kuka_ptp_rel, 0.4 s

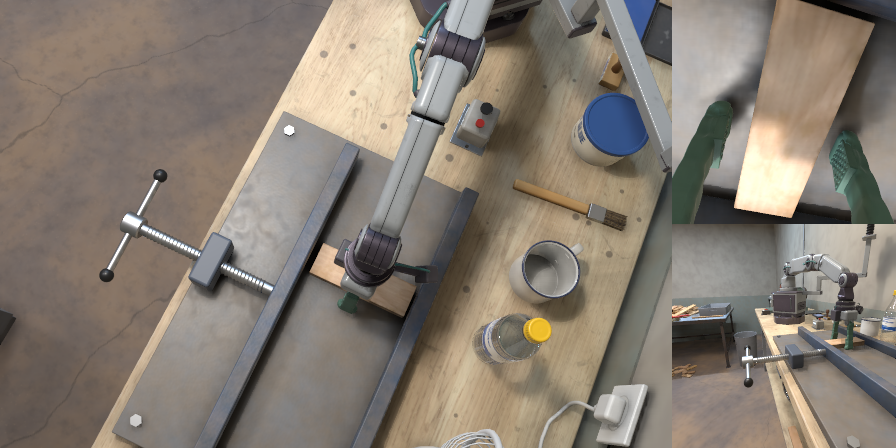R joints -49 87 30 0 63 -85, 375 435 936, 0 -1 -100, 71 70 0, 78. Camera 532 578 1949, -14 -22 -96, -94 34 6

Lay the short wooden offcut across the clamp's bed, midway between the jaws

PTP_REL {A1 0.05, A2 -6.67, A3 8.67, A4 0.20, A5 -2.16, A6 6.92}
